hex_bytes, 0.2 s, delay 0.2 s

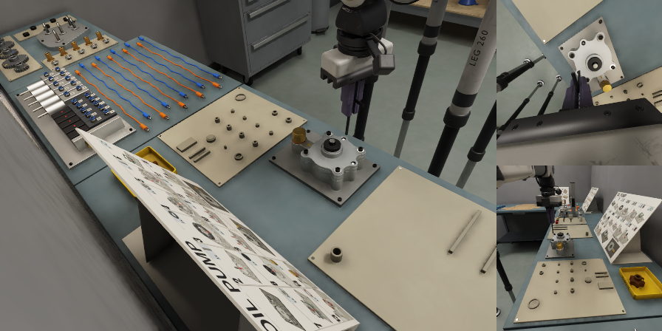R 149 385 512, 0 100 0, -91 0 -42, 4. Base. Camera 527, -9 71 70, 99 13 0

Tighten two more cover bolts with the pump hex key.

82B7FD8007FF801658FFF800800800
